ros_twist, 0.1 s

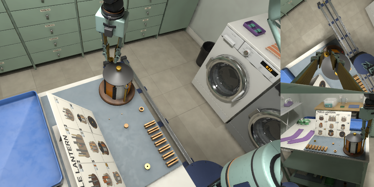R 425 -837 1012, 0 0 -100, -75 66 1, 31. Camera 712 -229 1686, -38 -43 -82, -87 48 15

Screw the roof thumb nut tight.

twist: {linear: {x: 0.001, y: 0.000, z: 0.000}, angular: {x: 0.03, y: -0.08, z: 1.57}}
gripper: {position: 0.031}
